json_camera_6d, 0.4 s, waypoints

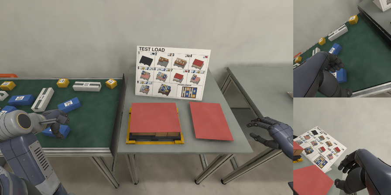R 405 126 527, -22 0 98, -22 -97 -5, 23, tips 15 28 125, 21 65 126, 4 65 125, -12 66 121, -28 67 110. L -344 131 574, 1 69 73, 18 71 -68, 56, tips 15 -11 125, 21 -82 126, 4 -83 125, -12 -83 122, -28 -85 109. Base. Camera 643, 0 -69 -73
{"right": {"position": [0.405, 0.126, 0.527], "rotation": [-0.950, 0.228, -0.216, -0.222, -0.974, -0.051], "gripper": 0.023, "thumb": [0.015, 0.028, 0.125], "index": [0.021, 0.065, 0.126], "middle": [0.004, 0.065, 0.125], "ring": [-0.012, 0.066, 0.121], "little": [-0.028, 0.067, 0.110]}, "left": {"position": [-0.344, 0.131, 0.574], "rotation": [0.983, -0.137, 0.118, 0.181, 0.714, -0.677], "gripper": 0.056, "thumb": [0.015, -0.011, 0.125], "index": [0.021, -0.082, 0.126], "middle": [0.004, -0.083, 0.125], "ring": [-0.012, -0.083, 0.122], "little": [-0.028, -0.085, 0.109]}, "base": [0.000, 0.000, 0.000]}

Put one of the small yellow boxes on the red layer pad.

{"right": {"position": [0.405, 0.125, 0.529], "rotation": [-0.950, 0.227, -0.216, -0.221, -0.974, -0.050], "gripper": 0.023, "thumb": [0.015, 0.028, 0.125], "index": [0.021, 0.065, 0.126], "middle": [0.004, 0.065, 0.125], "ring": [-0.012, 0.066, 0.121], "little": [-0.028, 0.067, 0.110]}, "left": {"position": [-0.344, 0.130, 0.575], "rotation": [0.984, -0.136, 0.118, 0.180, 0.713, -0.678], "gripper": 0.057, "thumb": [0.015, -0.011, 0.125], "index": [0.021, -0.082, 0.125], "middle": [0.004, -0.083, 0.125], "ring": [-0.012, -0.083, 0.122], "little": [-0.028, -0.085, 0.109]}, "base": [-0.006, 0.106, -0.210]}
